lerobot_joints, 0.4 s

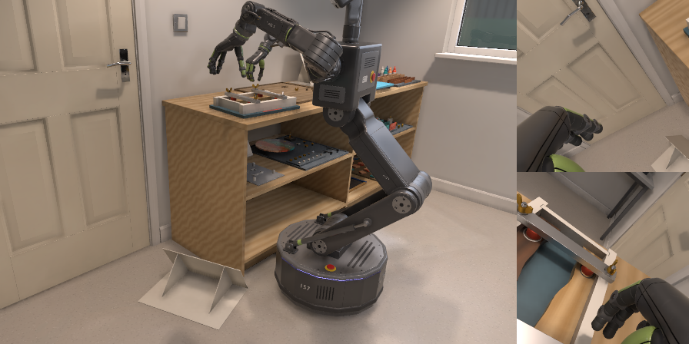R joints 94 40 -85 83 111 -65 -30, 536 -115 949, -1 0 -100, 32 95 0, 28, tips 15 25 124, 23 68 125, 6 68 125, -10 40 66, -22 39 60. L joints 67 121 -38 125 110 -72 14, 283 432 1057, 0 0 -100, -100 0 0, 96, tips 15 12 123, 21 -106 124, 4 -106 125, -13 -107 122, -28 -104 102. Torso joints 324. Base. Camera -586 1580 1254, 50 -78 -37, -83 -55 3
{"right_j1.pos": 94.5, "right_j2.pos": 39.8, "right_j3.pos": -85.3, "right_j4.pos": 83.4, "right_j5.pos": 110.7, "right_j6.pos": -65.4, "right_j7.pos": -30.1, "right_grip.pos": 29, "right_thumb_x.pos": 14.7, "right_thumb_y.pos": 25.2, "right_thumb_z.pos": 124.2, "right_index_x.pos": 23.3, "right_index_y.pos": 68.1, "right_index_z.pos": 124.9, "right_middle_x.pos": 6.0, "right_middle_y.pos": 68.4, "right_middle_z.pos": 125.1, "right_ring_x.pos": -9.9, "right_ring_y.pos": 40.0, "right_ring_z.pos": 66.1, "right_little_x.pos": -21.6, "right_little_y.pos": 38.7, "right_little_z.pos": 59.8, "left_j1.pos": 66.9, "left_j2.pos": 120.8, "left_j3.pos": -38.3, "left_j4.pos": 125.5, "left_j5.pos": 109.6, "left_j6.pos": -71.7, "left_j7.pos": 14.5, "left_grip.pos": 100, "left_thumb_x.pos": 15.1, "left_thumb_y.pos": 12.0, "left_thumb_z.pos": 123.1, "left_index_x.pos": 21.1, "left_index_y.pos": -105.7, "left_index_z.pos": 124.2, "left_middle_x.pos": 4.0, "left_middle_y.pos": -106.2, "left_middle_z.pos": 125.3, "left_ring_x.pos": -12.5, "left_ring_y.pos": -106.9, "left_ring_z.pos": 121.5, "left_little_x.pos": -28.1, "left_little_y.pos": -104.4, "left_little_z.pos": 102.2, "t1.pos": 323.5, "forward.pos": 0.0, "left.pos": 0.0, "turn_left.pos": 0.0}

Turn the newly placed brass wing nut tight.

{"right_j1.pos": 92.8, "right_j2.pos": 33.1, "right_j3.pos": -82.2, "right_j4.pos": 69.8, "right_j5.pos": 120.5, "right_j6.pos": -79.6, "right_j7.pos": -58.0, "right_grip.pos": 29, "right_thumb_x.pos": 14.8, "right_thumb_y.pos": 24.6, "right_thumb_z.pos": 124.2, "right_index_x.pos": 23.1, "right_index_y.pos": 68.4, "right_index_z.pos": 124.9, "right_middle_x.pos": 5.9, "right_middle_y.pos": 69.0, "right_middle_z.pos": 125.0, "right_ring_x.pos": -9.9, "right_ring_y.pos": 40.0, "right_ring_z.pos": 65.9, "right_little_x.pos": -21.3, "right_little_y.pos": 38.8, "right_little_z.pos": 59.8, "left_j1.pos": 66.9, "left_j2.pos": 120.7, "left_j3.pos": -38.1, "left_j4.pos": 125.3, "left_j5.pos": 109.7, "left_j6.pos": -72.0, "left_j7.pos": 14.5, "left_grip.pos": 100, "left_thumb_x.pos": 15.1, "left_thumb_y.pos": 12.0, "left_thumb_z.pos": 123.1, "left_index_x.pos": 21.1, "left_index_y.pos": -105.7, "left_index_z.pos": 124.2, "left_middle_x.pos": 4.0, "left_middle_y.pos": -106.2, "left_middle_z.pos": 125.3, "left_ring_x.pos": -12.5, "left_ring_y.pos": -106.9, "left_ring_z.pos": 121.5, "left_little_x.pos": -28.1, "left_little_y.pos": -104.4, "left_little_z.pos": 102.2, "t1.pos": 322.4, "forward.pos": -0.1, "left.pos": -0.1, "turn_left.pos": 0.0}
